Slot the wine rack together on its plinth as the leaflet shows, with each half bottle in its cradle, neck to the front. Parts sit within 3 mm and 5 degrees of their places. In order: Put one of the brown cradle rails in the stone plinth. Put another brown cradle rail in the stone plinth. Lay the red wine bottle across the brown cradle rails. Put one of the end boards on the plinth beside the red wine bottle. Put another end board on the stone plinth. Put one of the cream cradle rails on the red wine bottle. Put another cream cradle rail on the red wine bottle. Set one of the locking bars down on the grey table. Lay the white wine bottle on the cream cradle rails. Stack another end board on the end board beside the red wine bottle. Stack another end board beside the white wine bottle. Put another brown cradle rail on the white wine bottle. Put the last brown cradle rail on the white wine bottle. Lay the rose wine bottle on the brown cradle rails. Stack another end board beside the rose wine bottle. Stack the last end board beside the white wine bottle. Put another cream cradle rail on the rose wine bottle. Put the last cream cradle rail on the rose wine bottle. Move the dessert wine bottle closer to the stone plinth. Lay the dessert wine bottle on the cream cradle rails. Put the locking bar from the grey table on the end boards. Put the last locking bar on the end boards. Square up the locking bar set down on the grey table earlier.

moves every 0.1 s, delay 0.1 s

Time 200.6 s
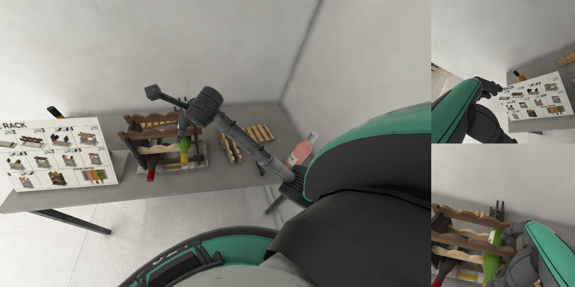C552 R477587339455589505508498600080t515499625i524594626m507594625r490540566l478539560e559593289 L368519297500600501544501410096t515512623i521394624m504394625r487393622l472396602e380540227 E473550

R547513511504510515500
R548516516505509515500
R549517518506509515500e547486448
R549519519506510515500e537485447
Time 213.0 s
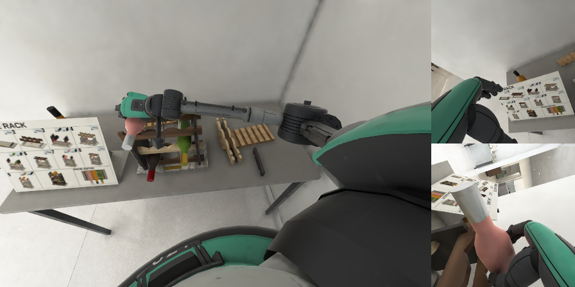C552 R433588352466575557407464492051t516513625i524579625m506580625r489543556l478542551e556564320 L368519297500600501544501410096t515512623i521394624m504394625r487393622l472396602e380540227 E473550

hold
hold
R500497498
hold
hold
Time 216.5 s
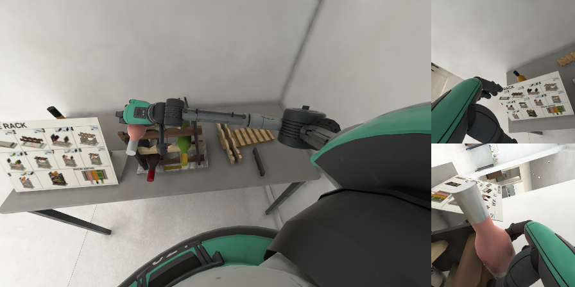C552 R432594351464574557408463489072t514503625i524590625m507590626r490541562l478540556e556567318 L368519297500600501544501410096t515512623i521394624m504394625r487393622l472396602e380540227 E473550

R508480501r500500502l500500502
R512470502t500501500r500500502
R514467502
R520471508499500498500t500505500i500495500m500495500r500499502l501499502
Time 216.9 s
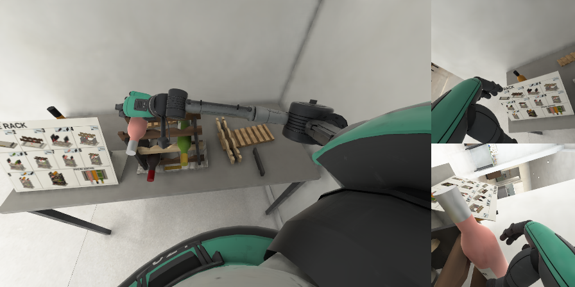C552 R436585352464573557408463489071t515504625i524590625m506590626r490541564l478540558e559564320 L368519297500600501544501410096t515512623i521394624m504394625r487393622l472396602e380540227 E473550

R529478516497501496500t500510500i500489500m500489500
R538485524495502495500t500511500i500488500m500488500
R543490528494503494500t500510500i500488500m500488500
R540493526494502493500t500510500i500488500m500487500e526474501
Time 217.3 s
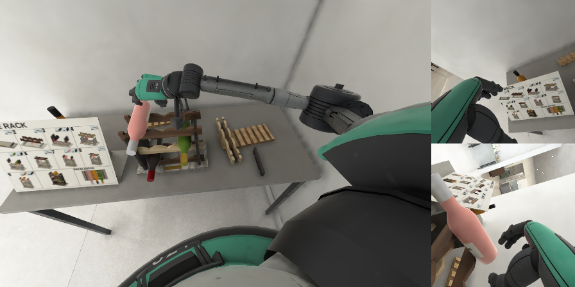C552 R449577359469578555406468492049t515514625i524578626m506578626r490540566l479539560e568555322 L368519297500600501544501410096t515512623i521394624m504394625r487393622l472396602e380540227 E473550

R532494521495502494500t500509500i500488500m500487500
R521496514t500510500i500494500m500494500
R509498507t500502500m500497499
Rt501512497i499492498m500492497r500500498l500501498
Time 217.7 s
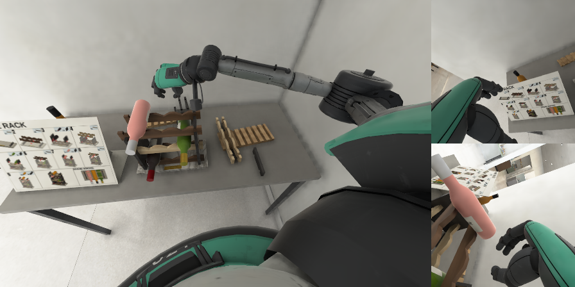C552 R461575366475582551404474496025t515526625i524566626m506566626r490540566l479539560e576546322 L368519297500600501544501410096t515512623i521394624m504394625r487393622l472396602e380539227 E473550

Rt500504500i500498500m500498500r501500500l500500499
Rt500508498i499497499m500497499r500500499
Rt499498501i500503501m500503501r500500501l501500501 B502500504
B508499516
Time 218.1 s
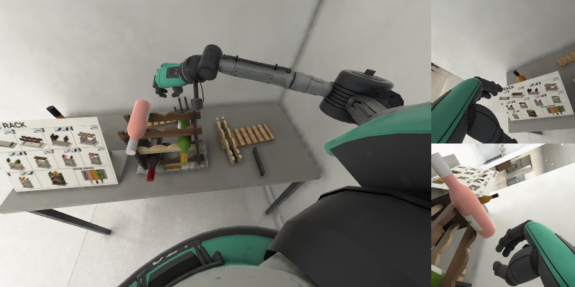C552 R461575367476582551404474496014t516533623i523562625m506561624r490540565l478539559e577546322 L368519297500600501544501410096t515512623i521394624m504394625r487393622l472396602e380539227 E473550

R500500500 B516497533
R499501502499500499500 B524496549
B530497561
R498502503 B534497568
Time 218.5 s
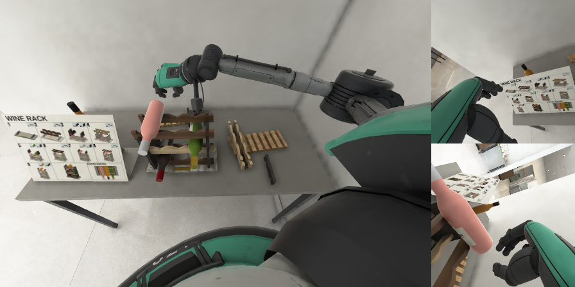C551 R461575367476583551403474496019t515530624i523564626m506564625r490540566l479539560e579546319 L368518297500600501544501410096t515512623i521394624m504394625r487393622l472396602e380540229 E473550

B534496569
B531496564
B526497554
B519498539
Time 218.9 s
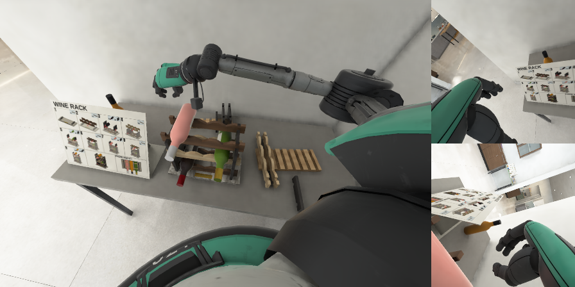C552 R461576366476583550403475496019t515530624i523564626m506564625r490540566l479539560e579546318 L368519297501600501544500410096t515512623i521394624m504394625r487393622l472396602e381539227 E473550

B510498521
hold
hold
hold
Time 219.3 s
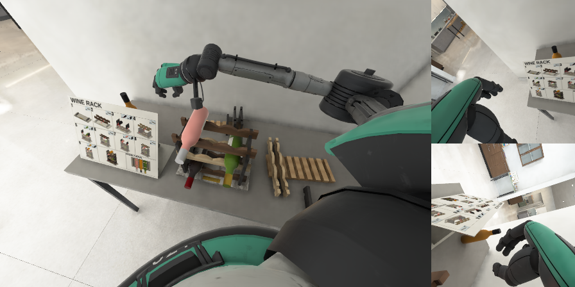C552 R461575367476583550403475496019t515530624i523564626m506564625r490540566l479539560e577546322 L368519297501600501544500410096t515512623i521394624m504394625r487393622l472396602e380539227 E473550

hold
hold
hold
hold
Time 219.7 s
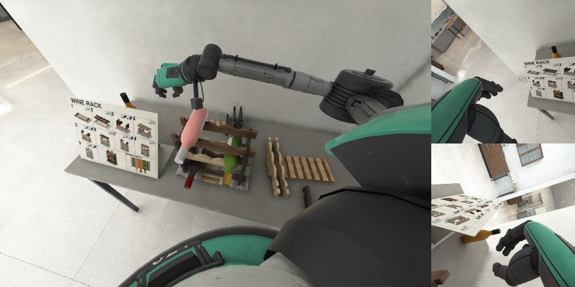C552 R461575367476583551403475496019t515530624i523564626m506564625r490540566l479539560e577546322 L368519297500600501544501410096t515512623i521394624m504394625r487393622l472396602e380539227 E473550

hold
hold
hold
R513507509498501498500
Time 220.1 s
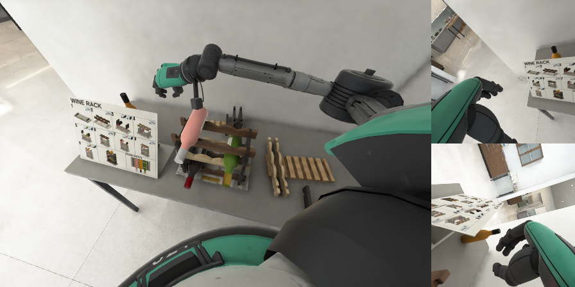C552 R461575367476583551403475496019t515530624i523564626m506564625r490540566l479539560e577546322 L368519297500600501544501410096t515512623i521394624m504394625r487393622l472396602e380539227 E473550

R526515517497502496500
R536522524496502495500
R540524526495502494500
R542524527495502494500
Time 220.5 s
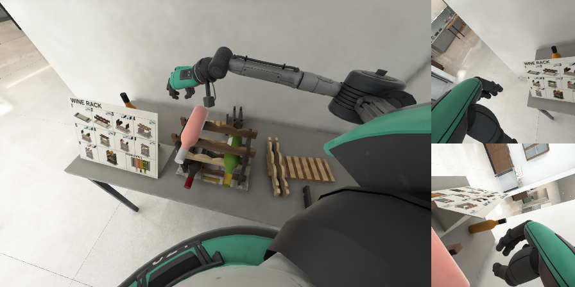C552 R472582374482586547402480499019t515530624i523564626m506564625r490540566l479539560e581545320 L368519297500600501544501410096t515512623i521394624m504394625r487393622l472396602e380539227 E473550

R541524526495502494500
R540526526495503494500
R540527526495503493500
R540528526495502493500
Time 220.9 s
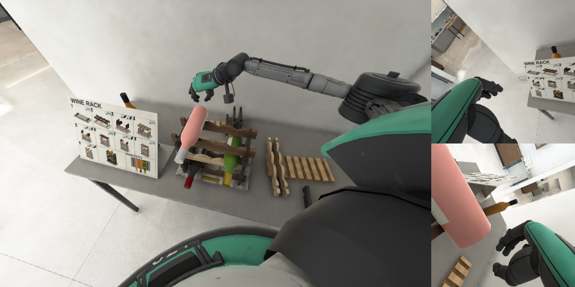C552 R490593385492591541401489504019t515530624i523564626m506564625r490540566l479539560e586545318 L368519297500600501544501410096t515512623i521394624m504394625r487393622l472396602e380539227 E473550

R539529526495502494500e498502501
R538530525495503494500
R537530525495503493500
R536532524495502493500
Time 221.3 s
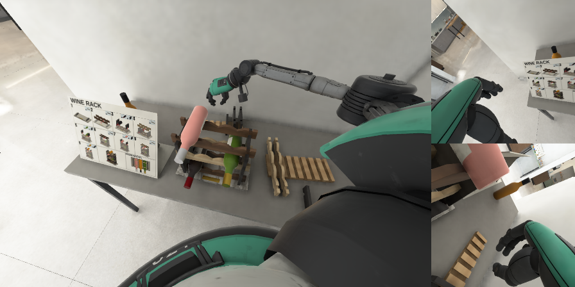C552 R507606395501594535400499508019t515530624i523564626m506564625r490540566l479539560e585546317 L368519297500600501544501410096t515512623i521394624m504394625r487393622l472396602e380539227 E473550

R536532524495502494500
R536532524495503494500
R534530523496503494500
R528525519497502495500
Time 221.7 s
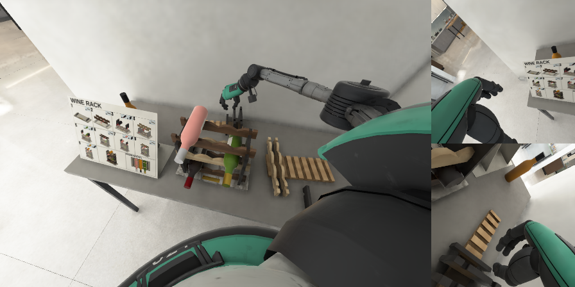C552 R522620405511596527401508511019t515530624i523564626m506564625r490540566l479539560e578551320 L368519297500600501544501410096t515512623i521394624m504394625r487393622l472396602e380539227 E473550

R520518514498501496500
R511509508
hold
hold
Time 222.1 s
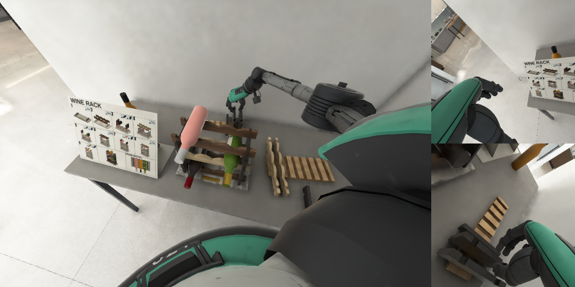C552 R530626410516596524402513512019t515530624i523564626m506564625r490540566l479539560e569554322 L368519297500600501544501410096t515512623i521394624m504394625r487393622l472396602e380539227 E473550

hold
R498506498
R495514497500500501500
R495518498
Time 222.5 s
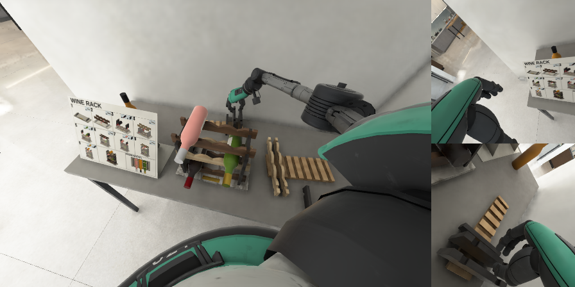C552 R529628410516596524402513512019t515530624i523564626m506564625r490540566l479539560e569554322 L368519297500600501544501410096t515512623i521394624m504394625r487393622l472396602e380539227 E473550

R498517500
R500513500
R500510500
R500506500
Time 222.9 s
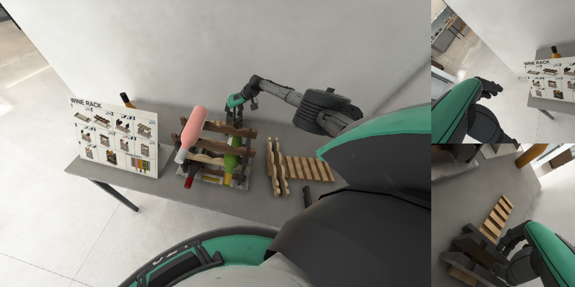C552 R529634410515596524402512513019t515530624i523564626m506564625r490540566l479539560e564557322 L368519297500600501544501410096t515512623i521394624m504394625r487393622l472396602e380539227 E473550

hold
hold
R500500499t500503500i500496500m500497500
Rt500505500i500494500m500495500
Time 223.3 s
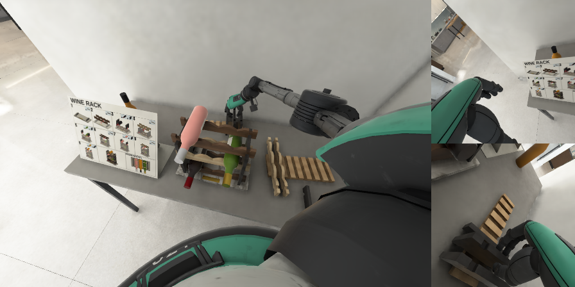C552 R528636410515596524402512513019t515530624i523564626m506564625r490540566l479539560e563558322 L368519297500600501544501410096t515512623i521394624m504394625r487393622l472396602e380539227 E473550

Rt500505500i500494500
Rt500505500i500494500m500495500
Rt500499500i500498500m500495500
Rt500503499i500497499m500499499
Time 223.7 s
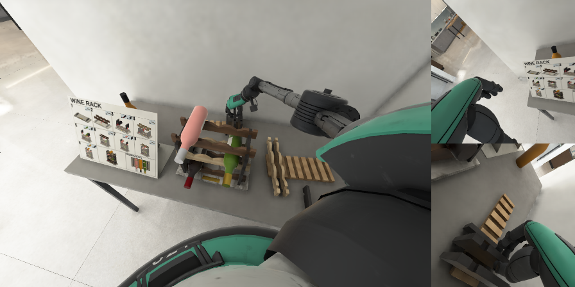C552 R528636410515596524402512513010t515533625i524558626m506558626r490540566l479539560e563558322 L368519297500600501544501410096t515512623i521394624m504394625r487393622l472396602e380539227 E473550

Rt501508497i499496498m500499498r500500499l500500499
Rt501514496i499495498m500498498r500500497l500500497
R500499500i499494498m500496498
R500495500m500495498r500500497l501500497
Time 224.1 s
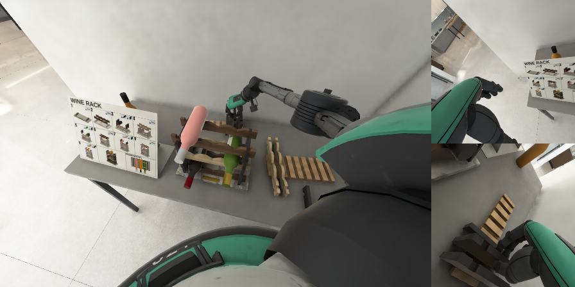C552 R528636409515596524402512513008t515535624i524558626m506558625r490540564l479539558e563558322 L368519297500600501544501410096t515512623i521394624m504394625r487393622l472396602e380539227 E473550

R500489500i499493497r500500497
R501483500l501501498
R500477500r500500497l500500498e514487501
R500469500
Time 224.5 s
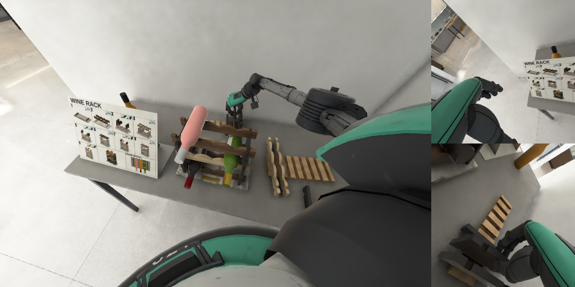C552 R529631409515596524402512513008t515535624i524557625m506558625r490540561l479540555e566556322 L368519297500600501544501410096t515512623i521394624m504394625r487393622l472396602e380539227 E473550

R500463500i498494498r500501497l500500498
R500462499
R500462500
R500468500i499493498r500501498l500501499
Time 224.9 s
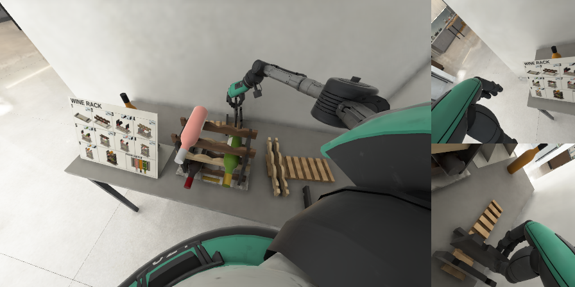C552 R528617410515596525402512512008t515535624i524558625m506558625r490541558l479540553e573550322 L368519297500600501544501410096t515512623i521394624m504394625r487393622l472396602e380540227 E473550

R500476500
R500486500
R500494500t502511497r499501499l500501499
hold
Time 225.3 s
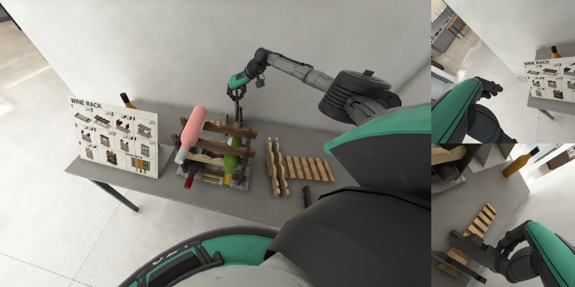C552 R528608410515596524402512512008t515535624i524557626m506558625r490542556l478541552e576546322 L368519297500600501544501410096t515512623i521394624m504394625r487393622l472396602e380540227 E473550

hold
hold
hold
R496484496500501500500
R492468492500502500500
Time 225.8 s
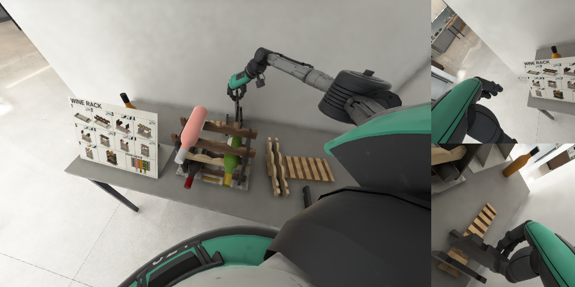C552 R528608410515596524402512512008t515535624i524557626m506558625r490543556l478542551e576546322 L368519297500600501544501410096t515512623i521394624m504394625r487393622l472396602e380540227 E473550

R490456489500502500500e515482497
R489452487500502501500e513480499
R488449486
R488450486499502501500
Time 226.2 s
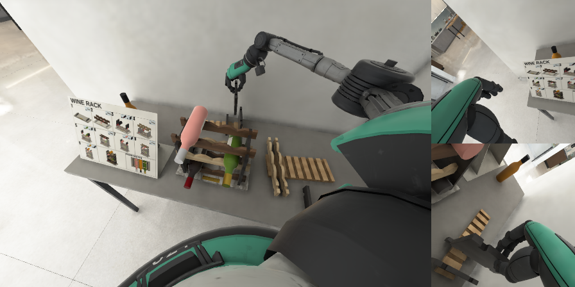C552 R525592406515596524402511515008t515535624i524557626m506558625r490543556l478542551e582540321 L368519297500600501544501410096t515512623i521394624m504394625r487393622l472396602e380539227 E473550

R487451486
R485452484500502500500
R480455480500503501500
R476460475
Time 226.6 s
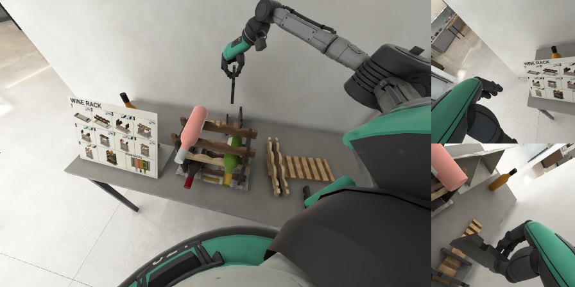C552 R519572399515596524402511517008t515535624i524557626m506558625r490543556l478542551e584534320 L368519297500600501544501410096t515512623i521394624m504394625r487393622l472396602e380539227 E473550

R472468470500502501500
R468476466500502500500
R466486464500502501500e497493502
R464493463500502501500
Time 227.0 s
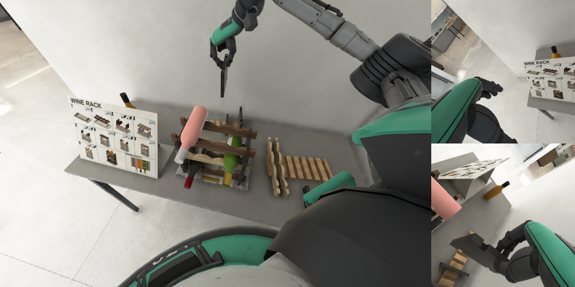C552 R507558388514596524403509521008t515535624i524557626m506558625r490543556l478542551e584531320 L368519297500600501544501410096t515512623i521394624m504394625r487393622l472396602e380539227 E473550

R464497462500502501500
R463499461499502501500
R463499462499502501500
R464500462500502500500
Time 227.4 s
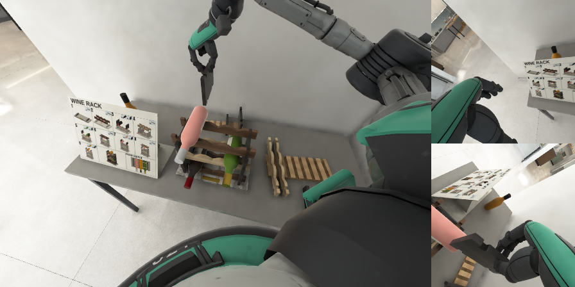C552 R492556372513596523403508523008t515535624i524557626m506558625r490543556l478542551e582530322 L368519297500600501544501410096t515512623i521394624m504394625r487393622l472396602e380540227 E473550

R464501462500502500500e481496508
R465505463500502501500
R470517469500502501500
R477530476500502501500
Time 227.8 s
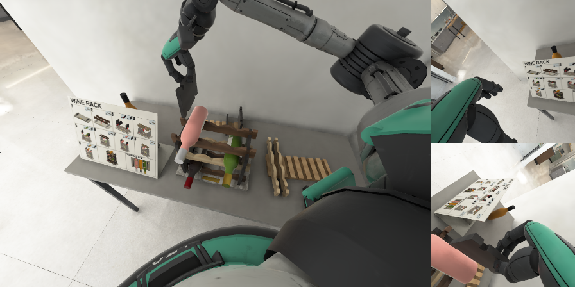C552 R477557356514597522404507526008t515535624i524557626m506558625r490543556l478542551e574529325 L368519297500600501544501410096t515512623i521394624m504394625r487393622l472396602e380539227 E473550

R487534486500502501500
R496529495
R500517499
hold
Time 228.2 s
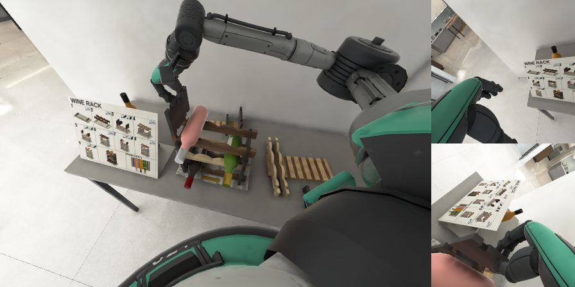C552 R471570349513597522404507529008t515535624i524557626m506558625r490543556l478542551e571534326 L368519297500600501544501410096t515512623i521394624m504394625r487393622l472396602e380539227 E473550

hold
hold
hold
R501499501501501500500
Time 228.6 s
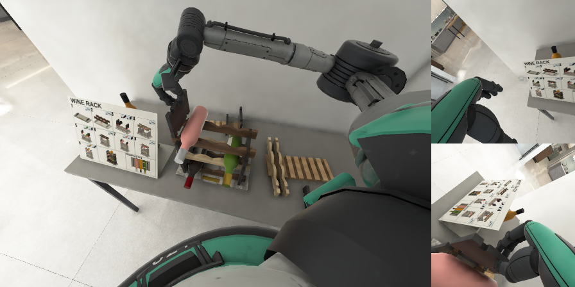C552 R470571349513597522404506529008t515535624i524557626m506558625r490543556l478542551e571534326 L368519297500600501544501410096t515512623i521394624m504394625r487393622l472396602e380539227 E473550

hold
R500500501500500500500
Rt503512496
hold
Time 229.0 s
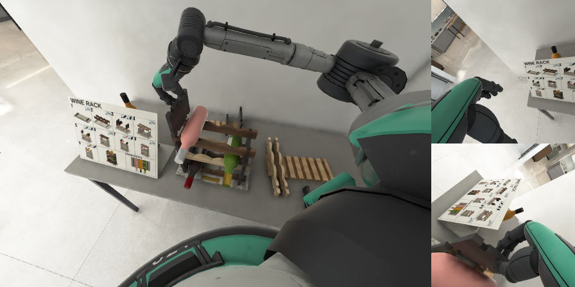C552 R471571349513597522405506529008t515535624i524557626m506558625r490543556l478542551e571534326 L368519297500600501544501410096t515512623i521394624m504394625r487393622l472396602e380539227 E473550

hold
R500504498
R500508498501499501500
R500510498
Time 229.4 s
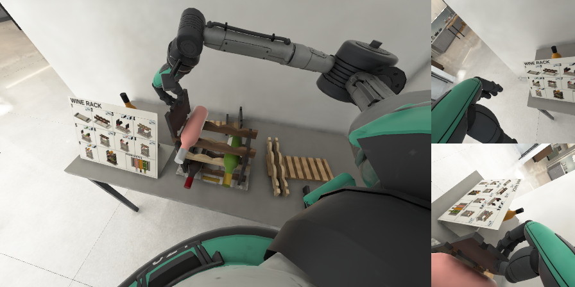C552 R470572349513597522405506529008t516535624i524558626m506558625r490543556l478542551e571535326 L368519297500600501544501410096t515512623i521394624m504394625r487393622l472396602e380539227 E473550

R500510500
R500510500
R500510500
R501509499
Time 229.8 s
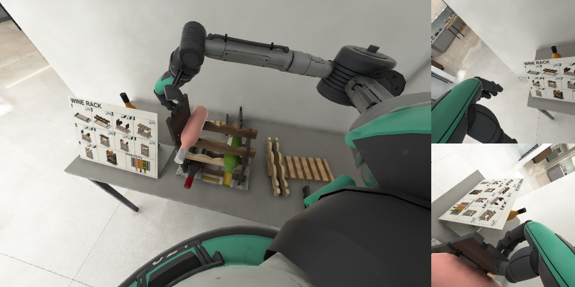C552 R470576349512597523404505528008t516535624i524558626m506558625r490543556l478542551e572537325 L368519297500600501544501410096t515512623i521394624m504394625r487393622l472396602e380539227 E473550

R501508499
R501505499t501511497
R501505500
hold
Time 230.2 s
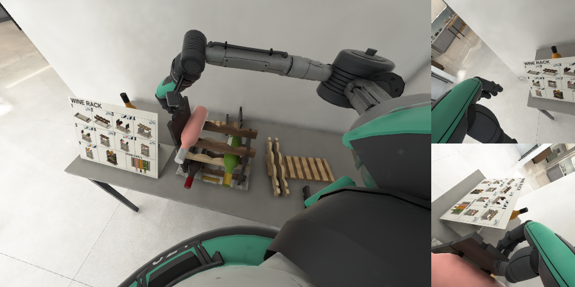C552 R470579349512597523404505528008t516535624i524558626m506558625r490543556l478542551e572538325 L368519297500600501544501410096t515512623i521394624m504394625r487393622l472396602e380539227 E473550

hold
hold
R501497501e499494501
R501491502499500500500
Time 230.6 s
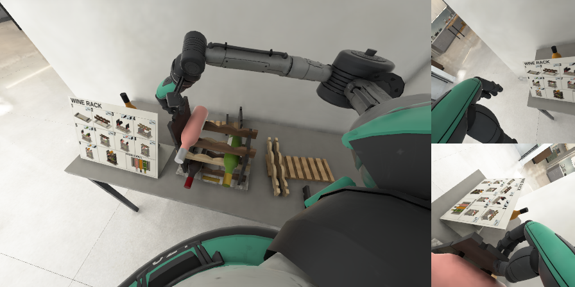C552 R470579349511597523404505528008t516535624i524557626m506558625r490543556l478542551e572538325 L368519297500600501544501410096t515512623i521394624m504394625r487393622l472396602e380540227 E473550

R502487504496499501500
R502486504494498502500
R501491503496498502500
R500496500
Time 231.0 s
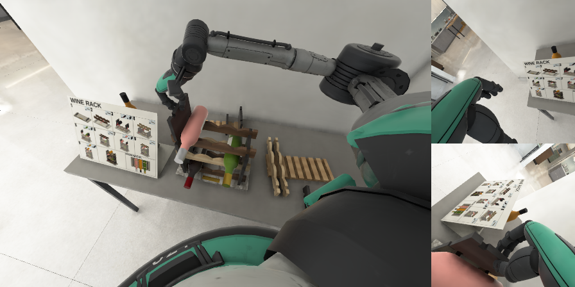C552 R471575350510598519404505527008t516535625i524557626m506558625r490543556l478542551e573535325 L368519297500600501544501410096t515512623i521394624m504394625r487393622l472396602e380539227 E473550

hold
hold
R500498499501500502500
R500497498501500503500
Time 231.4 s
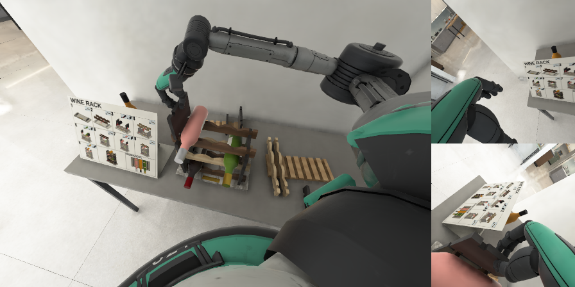C552 R471574350509598518403504526008t516535625i524557626m506558625r490543556l478542551e573535325 L368519297500600501544501410096t515512623i521394624m504394625r487393622l472396602e380539227 E473550

R500501498
R500506499t500512496
R500510500
R500510500
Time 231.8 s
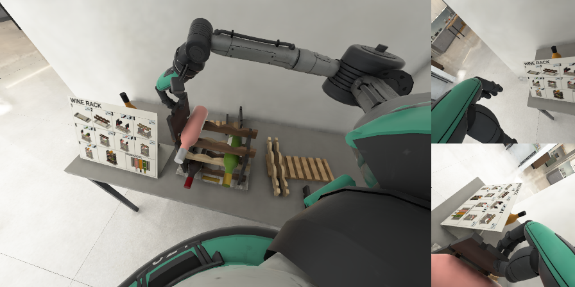C552 R471575349507598518403502526008t516535625i524557626m506558625r490543556l478542551e574536325 L368518297500600501544501410096t515512623i521394624m504394625r487393622l472396602e380539227 E473550

R500510499
R500508499
R501505499
R500503500
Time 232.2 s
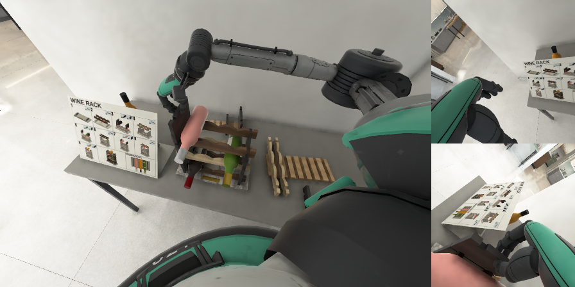C552 R471579349507598518403502526008t516535624i524557626m506558625r490543556l478542551e575538324 L368519297500600501544501410096t515512623i521394624m504394625r487393622l472396602e380539227 E473550

hold
hold
hold
R501500499t500506498i499497499m500498499
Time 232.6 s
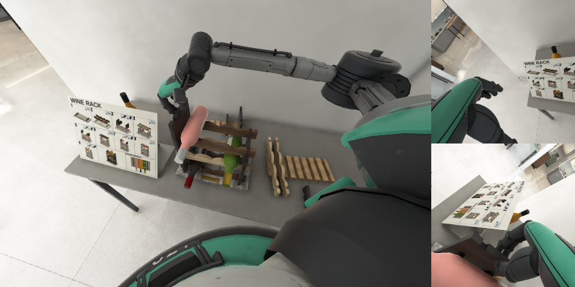C552 R471580349507598518403502526008t516535624i524557626m506558625r490543556l478542551e575538324 L368519297500600501544501410096t515512623i521394624m504394625r487393622l472396602e380539227 E473550

Rt500499500i500499500m500499500
Ri500501500m500501500
R500499500t500499500i500502500m500502500
Rt500499500i500503500m500503500
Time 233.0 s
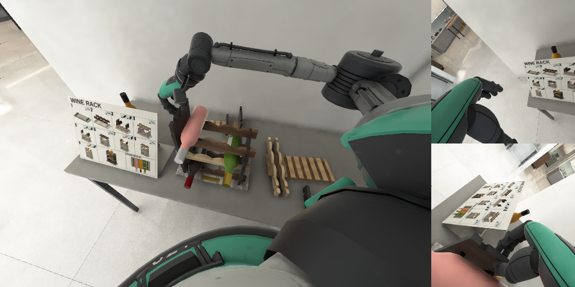C552 R471580349507598518403502526011t515533625i524558626m506559625r490543556l478542551e575538324 L368519297500600501544501410096t515512623i521394624m504394625r487393622l472396602e380539227 E473550

Rt500498500i500503500m500503500
Rt500495500i500506500m500505500r500500503l500499503
Rr500499504
Rr500498507l501498506
